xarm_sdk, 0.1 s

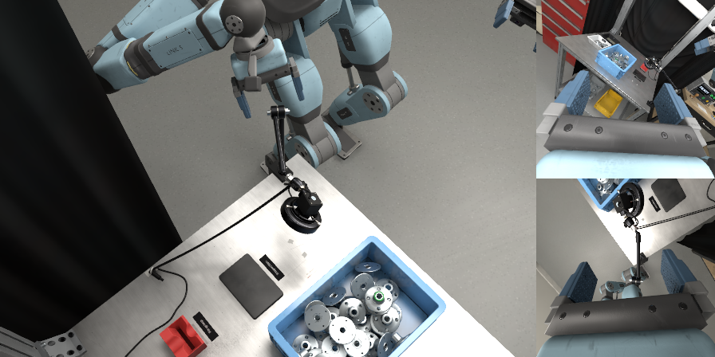R 357 -488 448, 43 -5 -90, -45 -88 -17, 94. L 538 65 367, 39 -92 -7, -86 -39 35, 94. Camera 847 -859 1257, -40 28 -88, 65 76 -5
right.set_servo_cartesian([356.7, -488.0, 447.6, -169.4, -23.6, -31.5])
right.set_gripper_position(850)
left.set_servo_cartesian([537.6, 65.5, 366.7, 101.5, -69.3, 12.0])
left.set_gripper_position(850)

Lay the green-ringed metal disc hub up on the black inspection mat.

right.set_servo_cartesian([356.7, -488.0, 468.6, -169.4, -23.7, -31.6])
left.set_servo_cartesian([537.6, 65.5, 387.7, 101.5, -69.4, 12.0])
